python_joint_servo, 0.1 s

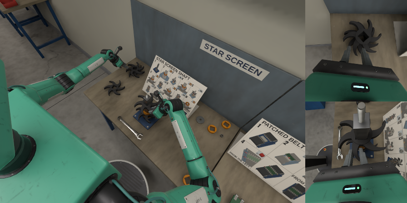R joints 36 27 -52 104 -114 74 -37, 521 -7 176, 0 60 -80, 100 0 0, 20. L joints 40 32 -26 51 -121 53 -32, 788 442 87, 54 -23 -81, -37 -93 1, 34. Torso joints 779. Base. Camera 147 -255 956, 46 30 -83, 57 -82 2
right.servo_j([0.625, 0.473, -0.906, 1.807, -1.985, 1.284, -0.639])
right.gripper.move(0.020)
left.servo_j([0.701, 0.565, -0.450, 0.890, -2.103, 0.921, -0.558])
left.gripper.move(0.034)
torso.move(0.779)
base.move(0.000, 0.000, 0.000)

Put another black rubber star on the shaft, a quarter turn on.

right.servo_j([0.593, 0.469, -0.923, 1.763, -2.000, 1.235, -0.687])
right.gripper.move(0.000)
left.servo_j([0.701, 0.566, -0.450, 0.891, -2.103, 0.920, -0.558])
